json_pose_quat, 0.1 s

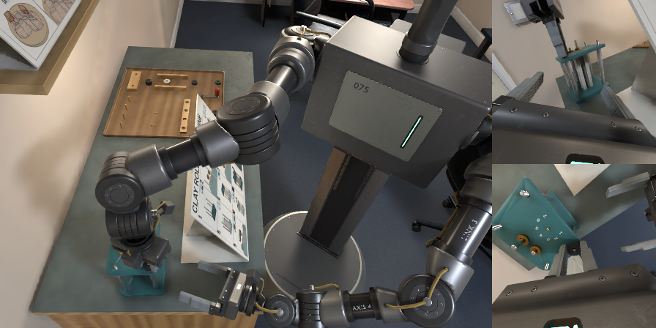R 645 -277 172, 0 0 -100, -23 97 0, 24. L 600 -182 121, 29 -96 0, -83 -25 -50, 110. Base. Camera 808 41 920, -56 -31 -77, -56 83 7
{"right": {"position": [0.645, -0.277, 0.172], "rotation": [0.000, -0.118, 0.993, 0.000], "gripper": 0.024}, "left": {"position": [0.600, -0.182, 0.121], "rotation": [0.262, 0.438, -0.553, 0.658], "gripper": 0.110}, "base": [0.000, 0.000, 0.000]}

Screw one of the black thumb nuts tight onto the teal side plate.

{"right": {"rotation": [0.000, 0.021, 1.000, 0.000], "gripper": 0.000}}
